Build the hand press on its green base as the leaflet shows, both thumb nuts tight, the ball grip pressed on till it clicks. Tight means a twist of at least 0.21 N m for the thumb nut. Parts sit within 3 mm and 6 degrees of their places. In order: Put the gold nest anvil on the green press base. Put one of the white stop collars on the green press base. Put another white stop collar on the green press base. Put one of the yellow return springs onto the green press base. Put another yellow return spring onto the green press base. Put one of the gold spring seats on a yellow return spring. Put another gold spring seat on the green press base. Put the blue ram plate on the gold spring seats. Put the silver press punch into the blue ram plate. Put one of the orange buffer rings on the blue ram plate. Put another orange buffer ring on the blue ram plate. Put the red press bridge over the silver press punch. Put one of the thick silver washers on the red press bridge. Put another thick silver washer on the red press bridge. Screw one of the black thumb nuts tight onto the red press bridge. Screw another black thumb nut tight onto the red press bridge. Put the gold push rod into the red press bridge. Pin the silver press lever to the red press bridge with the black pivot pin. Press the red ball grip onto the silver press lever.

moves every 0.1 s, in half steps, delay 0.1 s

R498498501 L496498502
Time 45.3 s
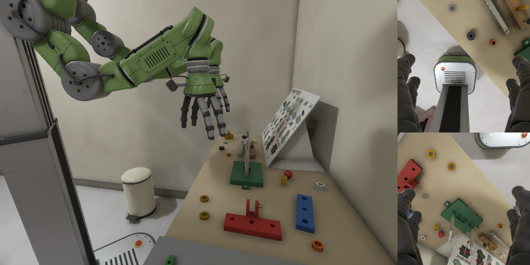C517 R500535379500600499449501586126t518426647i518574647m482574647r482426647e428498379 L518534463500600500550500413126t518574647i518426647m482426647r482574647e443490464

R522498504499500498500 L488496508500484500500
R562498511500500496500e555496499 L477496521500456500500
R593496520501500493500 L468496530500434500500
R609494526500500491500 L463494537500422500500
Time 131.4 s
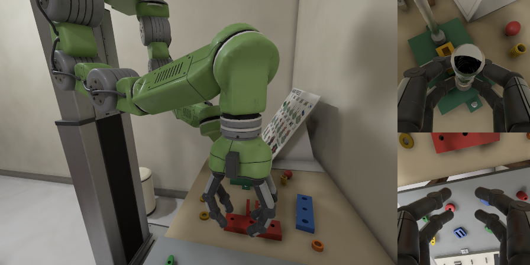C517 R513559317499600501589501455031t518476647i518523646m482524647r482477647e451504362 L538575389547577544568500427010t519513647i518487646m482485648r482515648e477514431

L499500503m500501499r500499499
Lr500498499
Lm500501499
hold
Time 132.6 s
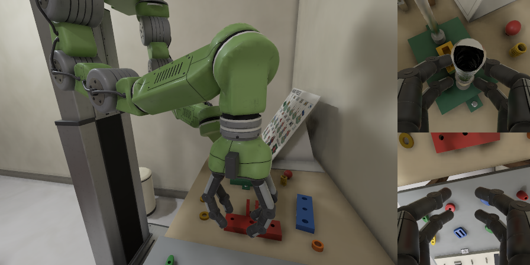C517 R513559317499600501589501455031t518476647i518523646m482524647r482477647e451504362 L538575389547577544568500427030t519523647i518477647m482476647r482523647e477514431

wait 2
L498490501
L498466501
L499438503
L497412504
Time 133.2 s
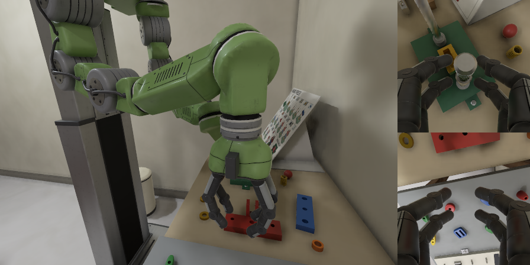C517 R513559317499600501589501455031t518476647i518523646m482524647r482477647e451504362 L538571389547577544568500427031t519524647i518477647m482476647r482523647e476514432

R503498510t500498500i500502501m500502500r500498500 L497398504
R521502532507500496500 L497390504
R542506557514500493500i500502500 L497396508
R558508576520500490500 L494412528502494499500
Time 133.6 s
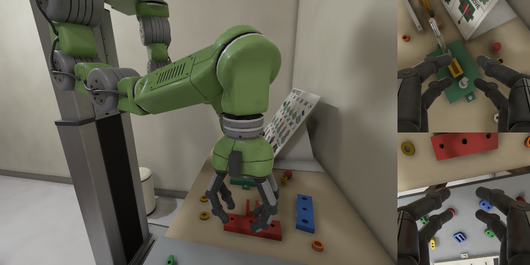C517 R516560321501600504589501455034t518475647i518524647m482525647r482475647e452504362 L538550389547577543568500426031t519524647i518477647m482476647r482523647e476508433

R567508585522500487500 L489436555502488499500t500502500i500498500m500498500r500502500
R570508590524500486500 L483476582501482502500
R570506590522500487500e514500502 L480506602501480502500e481496565
R568510591523500488500e530510505 L476522613503478501500e475498575
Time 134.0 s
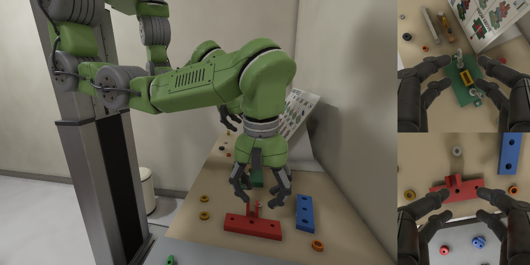C517 R530562338509598520589501455035t518474647i518525646m482526647r482475647e456503364 L535540401543578546573499432034t519525647i518475647m482475647r482525647e474503439

R570510590525500487500e531510504 L475524615503476501500e472500577
R570512590524500486500e531510504 L473528615503476501500e471508575
R570510590524500486500e530506507 L473528615501478502500e468512574
R568510587524500486500e533504508 L473528615501478502500e464512572
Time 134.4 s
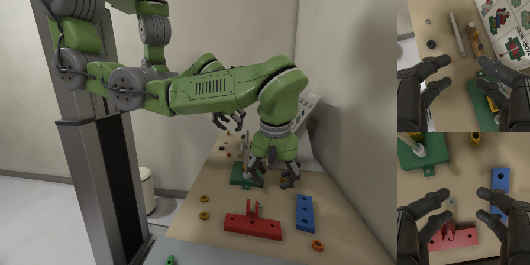C517 R545564357516592535589501455035t518474647i518525646m482526647r482475647e462504365 L530545425536578552583500444035t519526647i518475647m482474647r482525647e468504456

R568510587524500486500 L477526615500476500500
R567510585524502486500 L484526615502476499500
R565512579522502487500 L496528616503476501500
R548520561517500489500 L519528609503474501500
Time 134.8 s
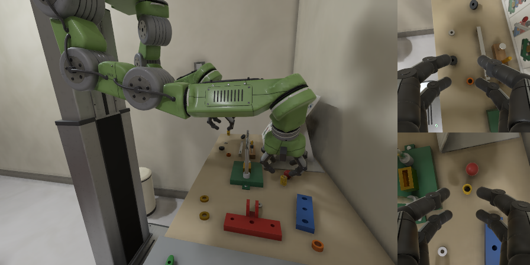C517 R560566375523583550589502455035t518474647i518525646m482526647r482475647e470504366 L526551448527578556590500457035t519526647i518475647m482474647r482525647e460507470

R529524539510500493500 L544526597501474502500
R511518517 L568526587500476500500
R502506504503502496500 L581524580502480499500
L578522584501482497500
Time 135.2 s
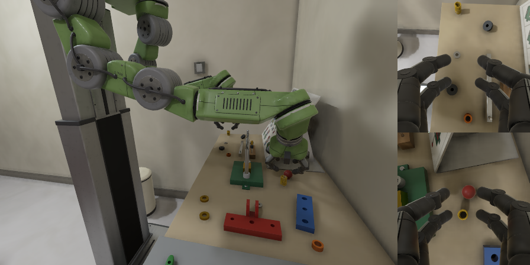C517 R565570382526579555590501455035t518474647i518525646m482526647r482475647e475505367 L536556467516579560596501474035t519526647i518475647m482474647r482525647e460512472

R498498501 L567522594499484498500
L550522605499484498500
L532520614501482497500
L514522616501482497500
